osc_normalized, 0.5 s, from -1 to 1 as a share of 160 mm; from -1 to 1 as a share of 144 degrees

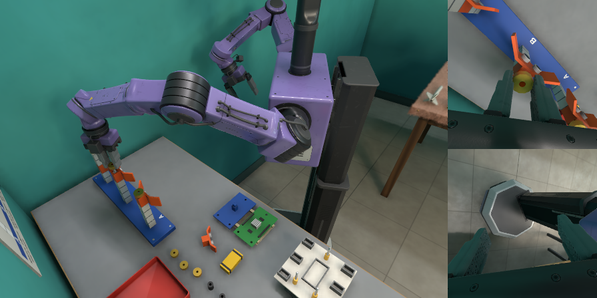R 256 -221 192, -49 -1 -87, -86 16 48, 94. L 604 291 201, 0 0 -100, -100 -7 0, 27. Base. Camera 86 804 758, 21 -74 -64, -97 -22 -6

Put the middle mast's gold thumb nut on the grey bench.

[0.000, 0.000, 0.000, 0.000, 0.000, 0.000, -1.00, -0.287, -0.471, -0.042, 0.000, 0.001, -0.360, 1.00, 0.001, 0.000, 0.000]
